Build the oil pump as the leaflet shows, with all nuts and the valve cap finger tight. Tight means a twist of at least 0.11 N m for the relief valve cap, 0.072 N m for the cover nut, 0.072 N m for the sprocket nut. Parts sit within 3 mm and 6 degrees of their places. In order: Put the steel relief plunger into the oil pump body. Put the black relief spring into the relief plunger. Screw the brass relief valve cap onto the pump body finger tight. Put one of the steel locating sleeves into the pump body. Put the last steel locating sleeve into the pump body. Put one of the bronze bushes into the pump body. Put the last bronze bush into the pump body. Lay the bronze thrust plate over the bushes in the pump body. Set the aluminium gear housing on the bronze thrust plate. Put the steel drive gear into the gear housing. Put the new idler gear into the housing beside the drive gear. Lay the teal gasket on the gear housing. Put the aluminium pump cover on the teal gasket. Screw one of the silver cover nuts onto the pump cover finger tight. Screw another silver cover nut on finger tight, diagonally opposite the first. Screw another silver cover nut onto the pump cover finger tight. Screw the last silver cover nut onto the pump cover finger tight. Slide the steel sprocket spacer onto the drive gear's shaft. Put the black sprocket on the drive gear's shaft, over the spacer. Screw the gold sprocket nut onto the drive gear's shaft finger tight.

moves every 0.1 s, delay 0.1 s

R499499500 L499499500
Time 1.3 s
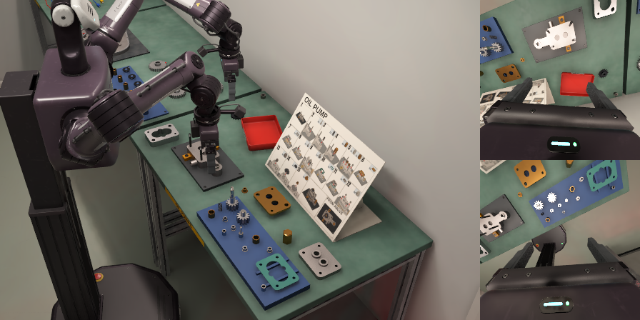C540 R476748542500600500514500401110e432669481 L488754640500600500486500599110e421671673

R499497500 L499497500
R498492500e502492502 L498492500e502493499
R498485500e502484501 L498485500e502485499
R498479500e502479502 L499478500e502480498
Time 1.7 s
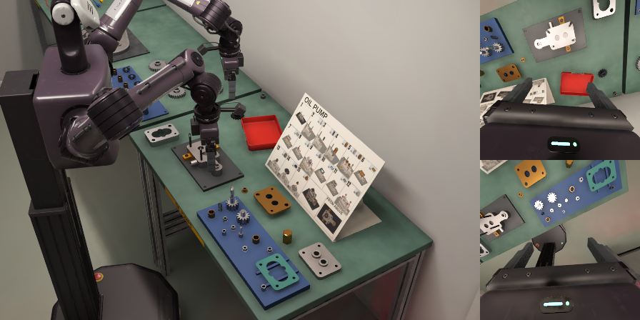C540 R476745542500600500514500401110e432668481 L488751640500600500486500599110e421669673

R498474500e501478503 L498474500e502479497
R499474500e501478503 L498474500e502479497
R499478500e502479502 L499478500e502480498
R499479500e502479502 L499479500e503480498
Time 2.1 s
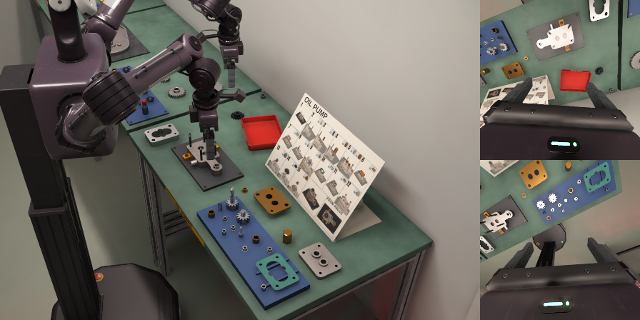C540 R476733542500600500514500401110e431656481 L488739640500600500485500599110e420657673

R499480500e502480502 L499481500e503481498
R499480500e502480502 L499480500e503481498
R498480500e502480502 L498479500e502481498
R498480500e502480502 L498480500e502481499
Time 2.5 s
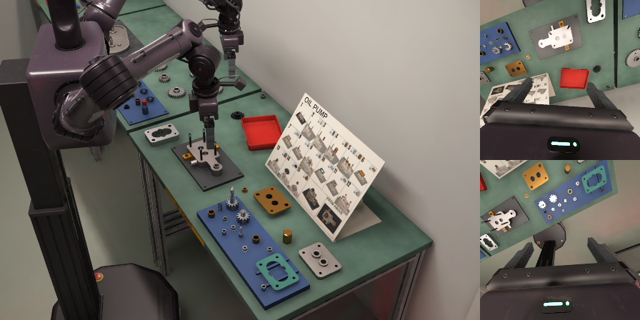C540 R476725542500600500514500401110e431649481 L488731640500600500486500599110e420651673

R498482500e503481502 L498483500e503482499
R499486500e505482501 L499487500e504483499
Re504490501 L499493500e504491499
R499499500
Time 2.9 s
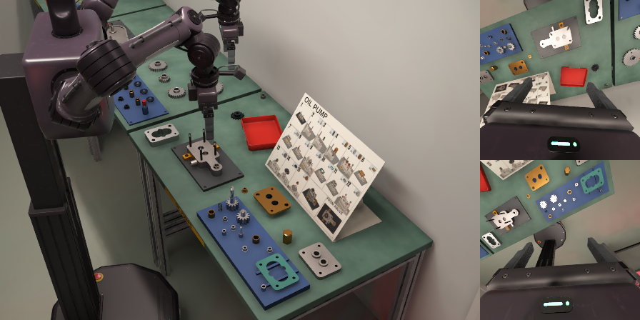C540 R476718542500600500514500401110e432641481 L488724640500600500486500599110e421642673

hold
hold
hold
hold
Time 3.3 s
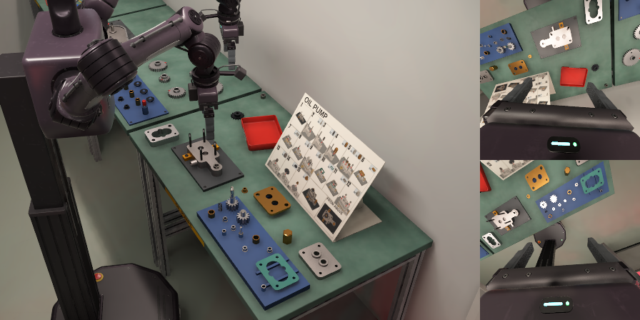C540 R476719542500600500514500401110e432640481 L488725640500600500486500599110e421642673

B502500507
B505501521
B508502537
B511503551
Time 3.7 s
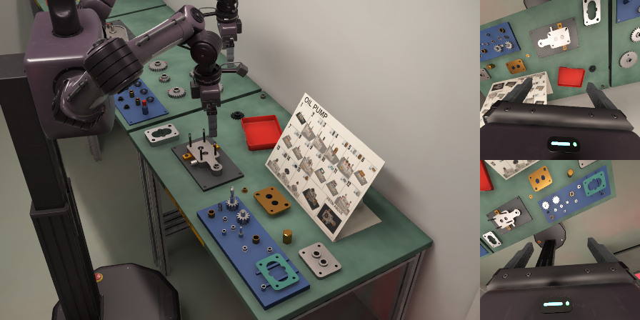C540 R480719548500600500520500402110e439640485 L486724646500600500480500598110e417642677

B513504561
B514504566
B514504564
B513503558
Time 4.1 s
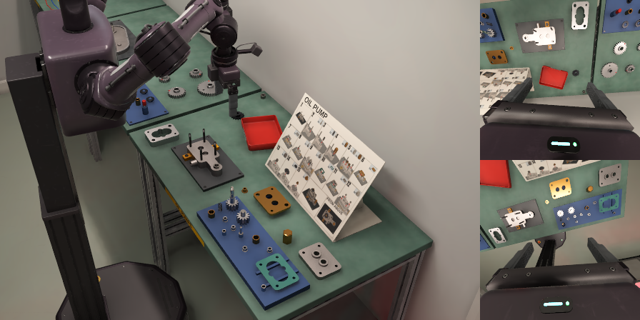C540 R489719574500600500539500408110e461640503 L476725672500600500461500592110e402642687

B511502548
B507502535
B503501518
hold
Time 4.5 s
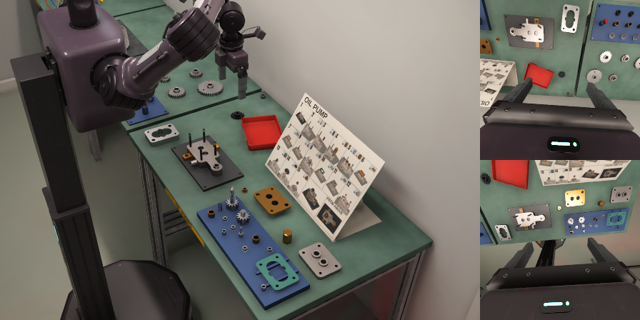C540 R492719588500600500549500413110e471640514 L468725684500600500451500587110e393642691

hold
hold
hold
hold
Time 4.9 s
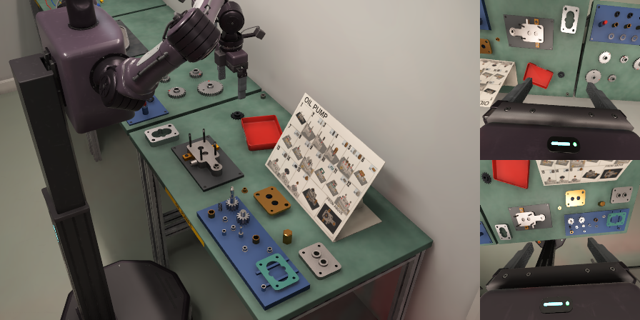C540 R491719587500600500549500413110e472640514 L467724683500600500451500587110e393642691

hold
hold
hold
hold
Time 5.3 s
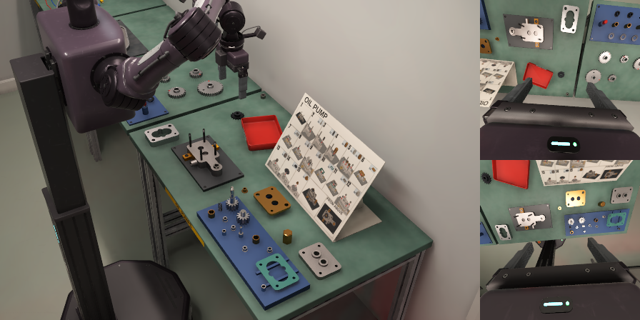C540 R492719588500600500549500413110e472640515 L468725684500600500451500587110e393642691

hold
hold
hold
hold
hold
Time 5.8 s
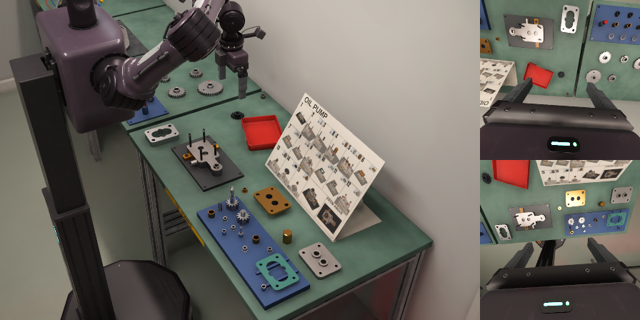C540 R492719587500600500549500413110e472640515 L468725683500600500451500587110e393642691

hold
hold
R501499498
R504499495500499499500
R507499492500499498500
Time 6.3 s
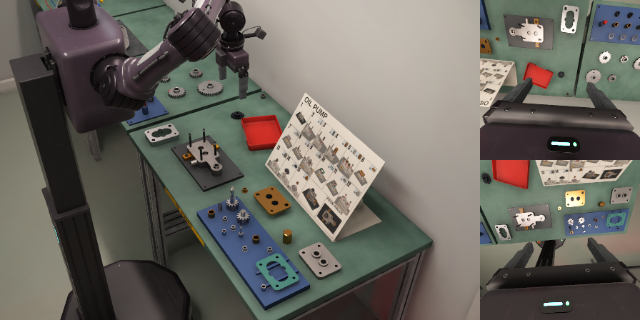C540 R492719587500600500549500413110e472640514 L468725683500600500451500587110e393642691

R510499489501498497500e495499494
R513499485501498497500e493498492
R515499482500497497500e493499490
R517499479500496496500e492500489
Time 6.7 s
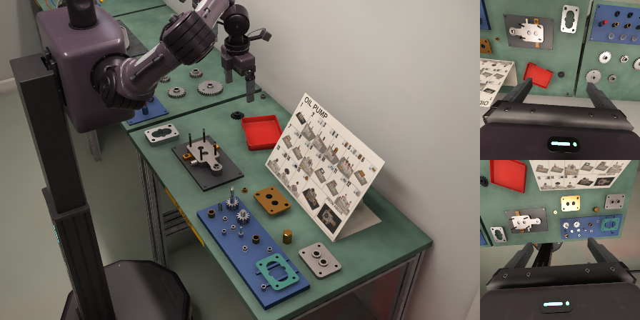C540 R498719581504600501551499414110e469640511 L468725683500600500451500587110e393642691

R519499476501496496500e491501486
R520499473501496495500e490502484
R520501469500495495500e489503484
R518503467500494495500e489506483
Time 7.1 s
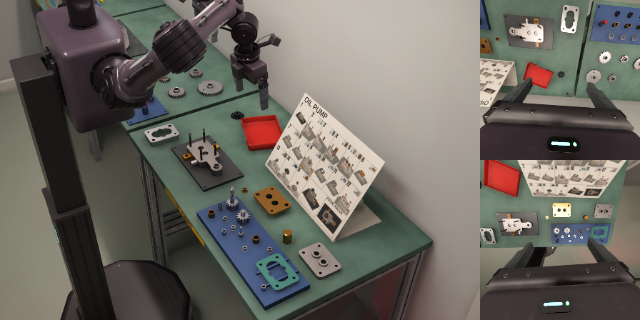C540 R507719570510599503557496418110e465641503 L468725683500600500451500587110e393642691

R517504465500493496500e488507482
R516506463499492496500e488508482
R514509463499491496500e489511481
R512513464500490496500e489513481
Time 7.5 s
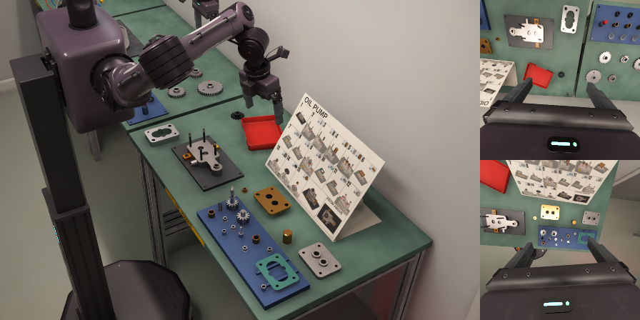C540 R516722552516599504567492427110e457647491 L468725683500600500451500587110e393642691

R509516466500489497500e489515481
R505519468499488498500e491517482
R503523471499487498500
R501526475499485498500
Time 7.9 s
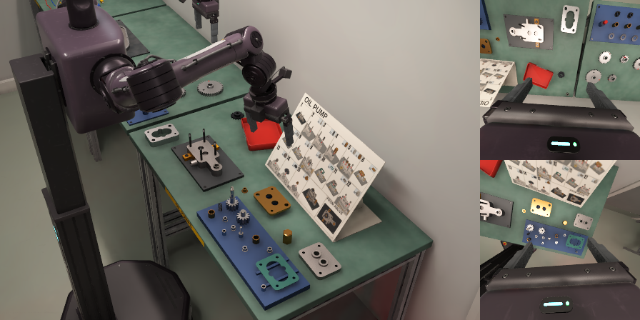C540 R519730540518598507578490438110e453653484 L468724683500600500451500587110e393642691

R498529480499484498500e496523486
R495531484499483499500e499528486
R493533490499481500500e501528488
R492534495499480499500e502526491
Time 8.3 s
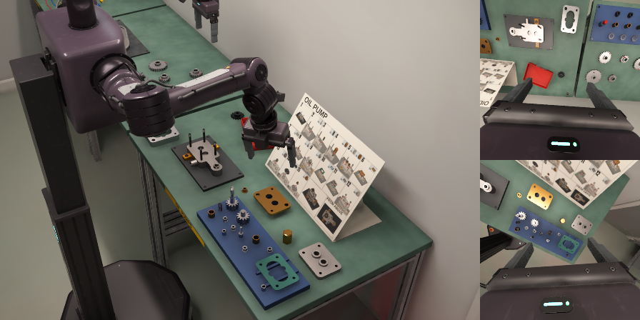C540 R519743531517598511591489461110e450663477 L468724683500600500451500587110e393642691

R490534499498479499500e505527493
R488534503498478500500e507526495
R487534505498477500500e509527498
R487532506497477500500e510526499
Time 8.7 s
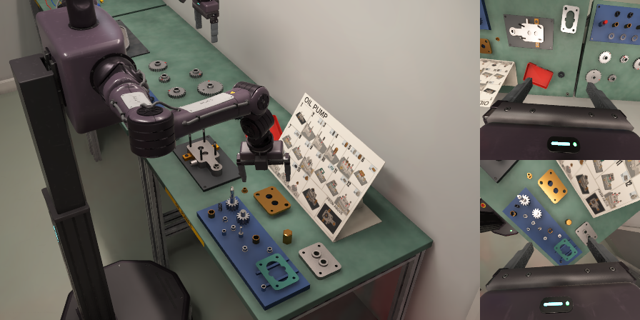C540 R514761531512598515599488498110e452677473 L468725683500600500451500587110e393642691

R486530507496477500500e511523500
R485529506496478500500e510519501
R485528505496478500500e511516504
R484526504495478501500e512514504
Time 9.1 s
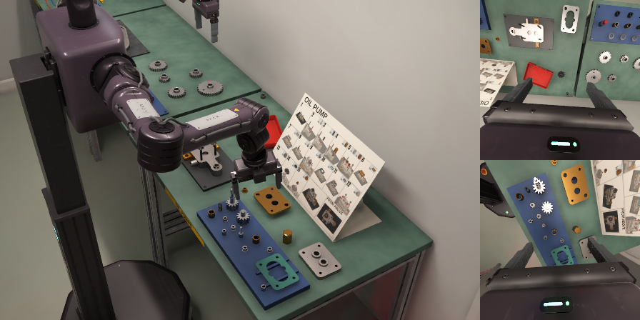C540 R509775534507599512594490533110e456685474 L468725683500600500451500587110e393642691

R484523503495479501500e512514504
R486520503496481500500e511512504
R487517502496482500500e511510505
R488515501496483501500e510508505
